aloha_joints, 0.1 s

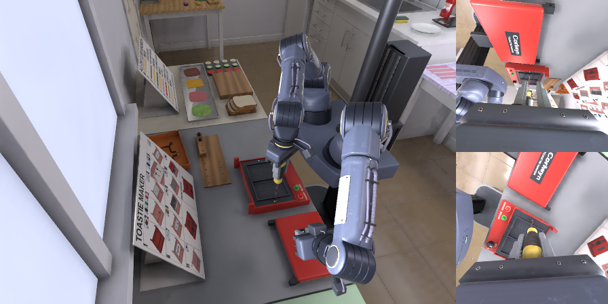R joints -50 66 16 52 -24 81 -58, 379 265 1015, -1 2 -100, 83 56 0, 29. L joints 28 39 -41 63 36 108 27, 387 485 1007, 0 -70 -71, 100 0 0, 18. Torso joints 524. Base. Camera 662 840 1691, -14 -71 -69, -98 20 -1
[0.486, 0.688, -0.720, 1.104, 0.625, 1.878, 0.474, 0.16, -0.878, 1.155, 0.272, 0.911, -0.414, 1.409, -1.005, 0.27, 0.524, 0.000, 0.000, 0.000]

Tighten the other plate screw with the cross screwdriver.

[0.486, 0.688, -0.720, 1.103, 0.625, 1.879, 0.475, 0.16, -0.902, 1.157, 0.218, 0.912, -0.372, 1.396, -0.753, 0.00, 0.524, 0.000, 0.000, 0.000]
